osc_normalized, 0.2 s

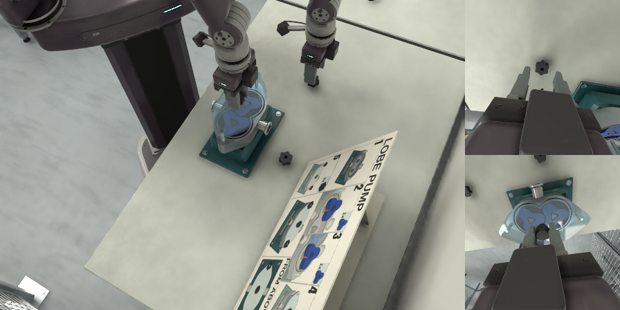R 318 141 163, 0 0 -100, 63 -78 0, 27. L 253 375 57, 0 0 -100, 64 -77 1, 49. Base. Camera 852 -23 943, -46 11 -88, 38 92 -8

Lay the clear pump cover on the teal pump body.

[0.001, 0.000, -0.031, 0.000, 0.000, 0.000, 1.00, 0.000, 0.000, 0.000, 0.000, 0.000, 0.000, -0.05, 0.000, 0.000, 0.000]
